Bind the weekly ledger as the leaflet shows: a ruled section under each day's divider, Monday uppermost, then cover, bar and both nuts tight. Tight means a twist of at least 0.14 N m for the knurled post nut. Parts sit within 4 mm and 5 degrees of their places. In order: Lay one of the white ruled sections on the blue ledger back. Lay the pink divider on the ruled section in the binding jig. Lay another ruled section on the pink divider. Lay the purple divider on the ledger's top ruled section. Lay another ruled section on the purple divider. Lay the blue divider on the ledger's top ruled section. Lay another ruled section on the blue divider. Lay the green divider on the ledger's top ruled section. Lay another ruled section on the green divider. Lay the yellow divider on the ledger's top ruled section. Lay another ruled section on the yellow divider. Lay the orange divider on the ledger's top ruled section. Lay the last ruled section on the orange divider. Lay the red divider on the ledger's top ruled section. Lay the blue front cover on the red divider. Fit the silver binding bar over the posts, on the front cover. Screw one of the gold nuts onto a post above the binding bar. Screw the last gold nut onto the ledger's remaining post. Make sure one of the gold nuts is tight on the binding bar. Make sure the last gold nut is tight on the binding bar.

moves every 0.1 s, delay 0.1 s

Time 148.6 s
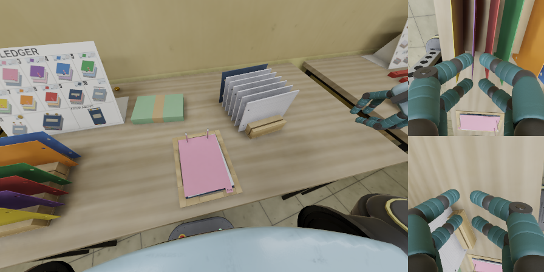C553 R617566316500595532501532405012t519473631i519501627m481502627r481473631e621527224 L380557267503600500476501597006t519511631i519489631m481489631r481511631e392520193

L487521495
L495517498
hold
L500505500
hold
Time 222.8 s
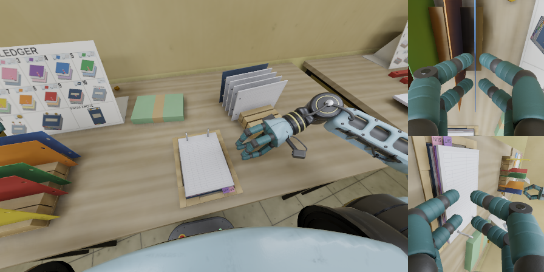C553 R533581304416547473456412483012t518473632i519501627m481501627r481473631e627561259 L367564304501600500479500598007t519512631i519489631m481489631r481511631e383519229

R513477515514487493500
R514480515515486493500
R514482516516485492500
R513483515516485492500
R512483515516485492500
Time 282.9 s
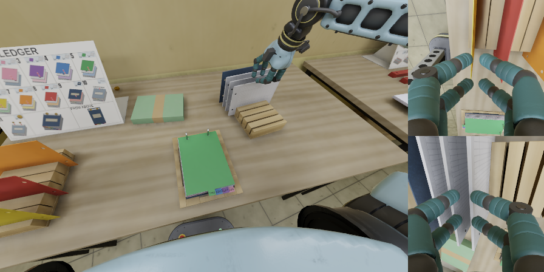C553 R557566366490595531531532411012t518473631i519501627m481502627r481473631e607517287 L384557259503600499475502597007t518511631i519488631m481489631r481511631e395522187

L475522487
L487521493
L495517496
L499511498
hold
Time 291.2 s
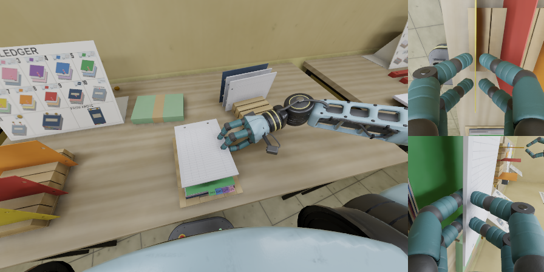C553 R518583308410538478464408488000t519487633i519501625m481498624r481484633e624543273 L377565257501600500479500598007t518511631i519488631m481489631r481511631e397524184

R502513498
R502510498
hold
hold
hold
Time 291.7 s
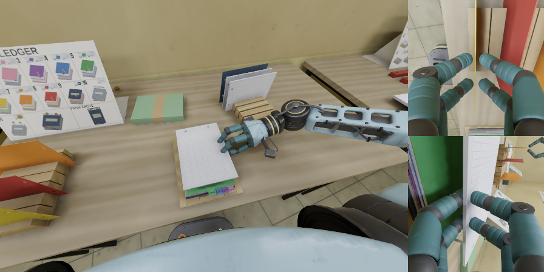C553 R518588308410537477465407489000t519487633i519501625m481498624r481484633e624543274 L377565257500600500479500598007t518511631i519488631m481489631r481511631e397524184

hold
R500499500500500501500
hold
R501501500
R501502500
R501505499
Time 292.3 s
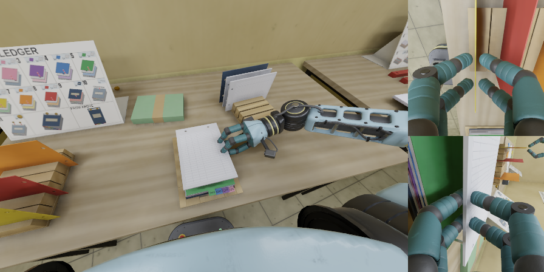C553 R518588308410537477465407489000t519487633i519501625m481498624r481484633e623543274 L377565257501600500479500598007t518511631i519488631m481489631r481511631e397524184

R501506499
R501506499
R501504499
R500502499
R500501499
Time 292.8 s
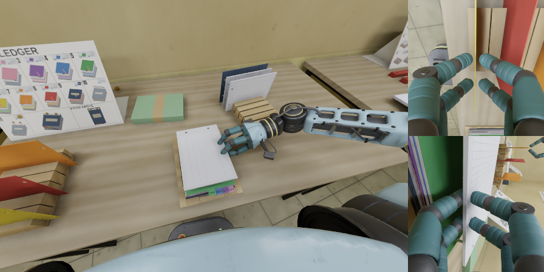C553 R518590308410536477465407489000t519487633i519501625m481498624r481484633e623543275 L377565257501600500479500598007t518511631i519488631m481489631r481511631e397524184

hold
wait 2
R501499499499500500500
R500500500499500499500
R500500500498500498500
R500501500498500497500
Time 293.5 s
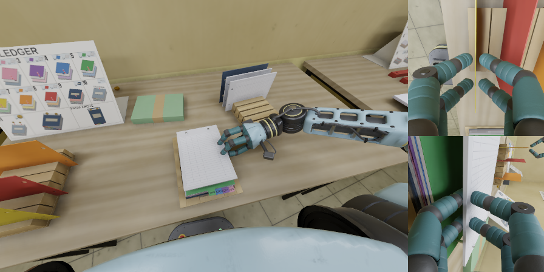C553 R518590308410537477464407490000t519487633i519501625m481498624r481484633e623542276 L377565257500600500479500598007t518511631i519488631m481489631r481511631e397524184

R500501500498500497500
R500502500498500497500
R500501500498500497500
hold
R501500499
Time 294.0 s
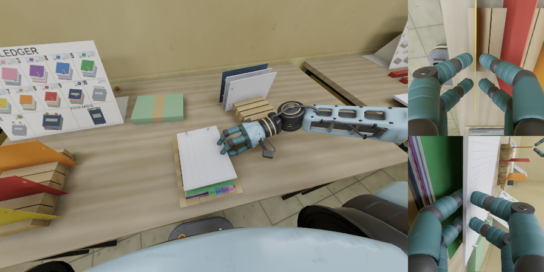C553 R518591308412540476460408493000t519487633i519501625m481498624r481484633e622540277 L377565257500600500479500598007t518511631i519488631m481489631r481511631e397524184

hold
hold
hold
Rt500488499i500500502m500505504r500491500
Rt500492497i500498502m500506505r500492500
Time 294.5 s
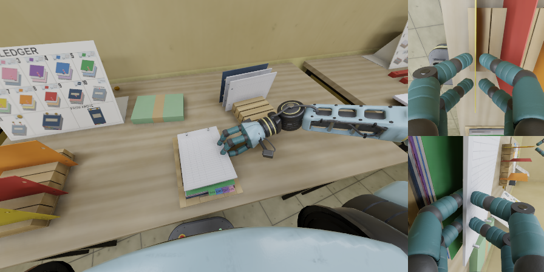C553 R518591308412541476460409493000t519487633i519501625m481498624r481483633e622540277 L377565257501600500479500598007t518511631i519488631m481489631r481511631e397524184

Rt500492496i500498501m500508504r500493499
R500500499t500492496i500501502m500503502r500492500
Rt500487498i500502501m500499499r500497500
Rt500480500
Rt500489503r500501500
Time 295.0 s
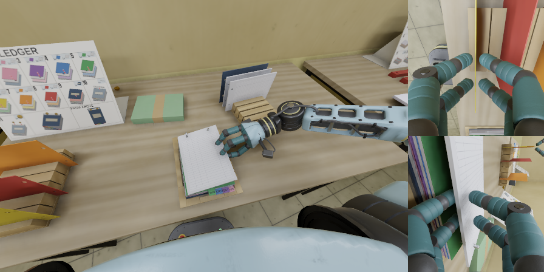C553 R518591308412540476460409493016t519468629i519500627m481503628r481473633e622540277 L377565257501600500479500598007t518511631i519488631m481489631r481511631e397524184

Rt499503502r500500499
Rt499513502r500501498
Rt499516501r500500498
Rt500506500r500501498
Rt500499499r500501499
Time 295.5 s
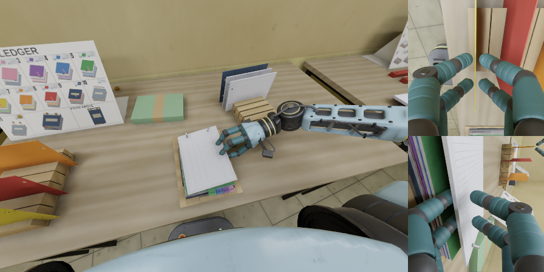C553 R518591308412541476460409493010t518475632i519501627m481502627r481473632e622540277 L377565257501600500479500598007t518511631i519488631m481489631r481511631e397524184

Rt501495498r500501500
Rt501494498r500500501
R502499498t501496500r500501502
R504500497t500500501
R507500494t500502501r500503502
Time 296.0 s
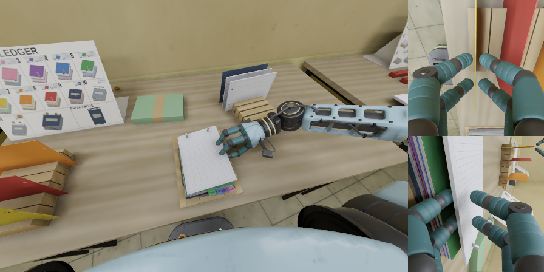C553 R518591308412540476460409493016t519468631i519501627m481502627r481473632e622541277 L377565257501600500479500598007t518511631i519488631m481489631r481511631e397524184

R510500492t499503501r500504501
R513499491r500504499
R514499490t500501500r500502498
R514499489r500497498
R514499489r500495498
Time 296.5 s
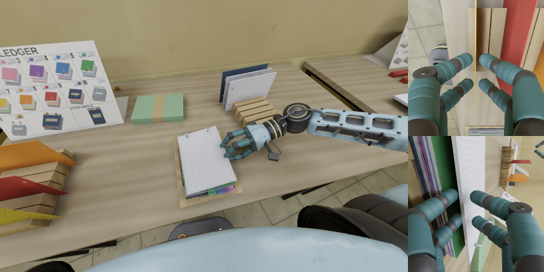C553 R522591305412540476460409493013t519471632i519501627m481502627r481475633e626548269 L377565257501600500479500598007t518511631i519488631m481489631r481511631e397524184

R515499490r500495498
R516499492r500498499
R516498494t500501500r500501500
R515498497r500503500e499523482
R511498499
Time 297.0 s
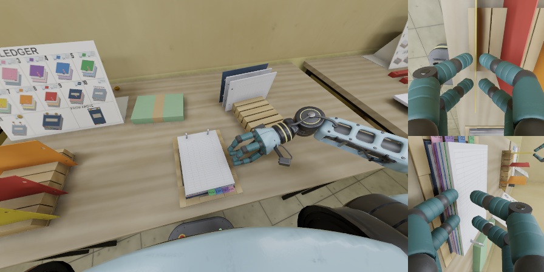C553 R528591302412540476460409493013t519472632i519501627m481502627r481471631e627561258 L377565257501600500479500598007t518511631i519488631m481489631r481511631e397524184

hold
R503499499t499501499
hold
hold
hold
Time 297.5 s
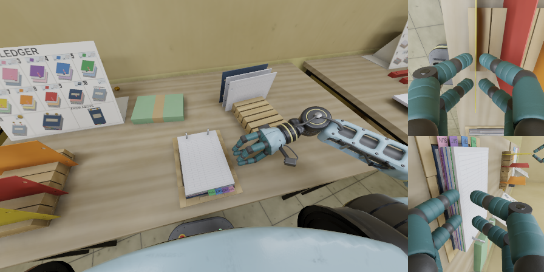C553 R530591302412540476460409493011t518473631i519501627m481502627r481473631e627563256 L377565257501600500479500598007t518511631i519488631m481489631r481511631e397524184

R501492500
R503484500500499499500
R506471502501499499500
R509463505503497498500
R511462509506494497500
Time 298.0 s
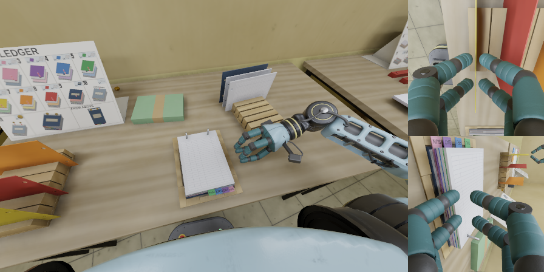C553 R532584303413542475459409492011t518473631i519501627m481502627r481473631e627563256 L377565257500600500479500598007t518511631i519488631m481489631r481511631e397524184

R511467513509491496500
R512474516512488494500
R512480519515487493500
R512483519516486492500
R511484519516485492500
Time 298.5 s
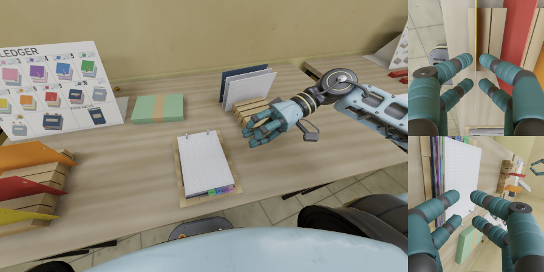C553 R537573309421553470454416471011t518473631i519501627m481502627r481473631e627551265 L377565257500600500479500598007t518511631i519488631m481489631r481511631e397524184

R511485519516485492500
R511485519516485492500
R511485518517485492500
R511484518517485492500
R511485518517485492500
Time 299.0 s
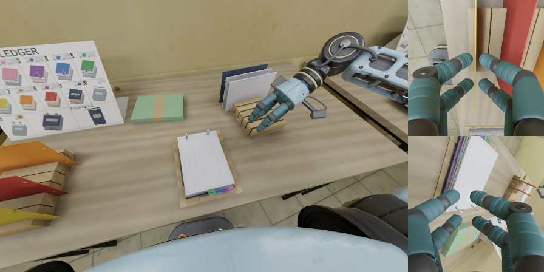C553 R542567317434568469455431444011t518473631i519501627m481502627r481473631e623535272 L377565257500600500479500598007t518511631i519488631m481489631r481511631e397524184

R511484518516485492500
R511485518516485491500
R511485518516485491500
R511485518517485491500
R511485518517485492500
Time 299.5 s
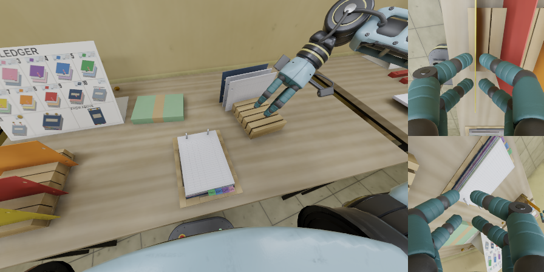C553 R546562324449582473462451422011t518473631i519501627m481502627r481473631e618525277 L377565257500600500479500598007t518511631i519488631m481489631r481511631e397524184

R510486520517485492500
R509488522516485492500
R508492526516485492500
R507495530517485492500e485488512
R505499533517486492500
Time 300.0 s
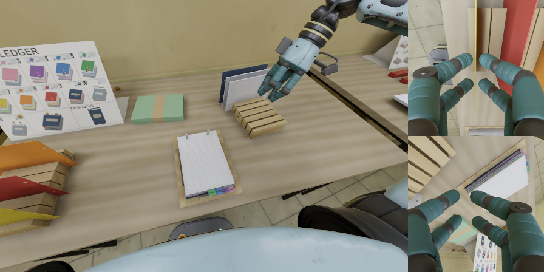C553 R550557334464592483476473407012t518473631i519501627m481502627r481473631e612518280 L377565257500600500479500598007t518511631i519488631m481489631r481511631e397524184

R503501534517486491500
R503503535517486491500
R503503536517485491500
R504503536517485492500
R504503537517485492500
